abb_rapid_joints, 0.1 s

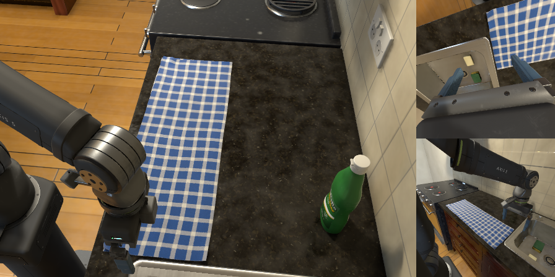R joints 111 12 95 0 73 -21, -136 -403 162, 0 0 -100, 100 0 0, 110. Camera -415 -554 790, 63 6 -77, 10 -100 1
MoveAbsJ [111.1,11.7,94.8,-0.1,73.3,-21.2], vmax, fine, tool0;
g_MoveTo 110.0;

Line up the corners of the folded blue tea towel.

Stop;
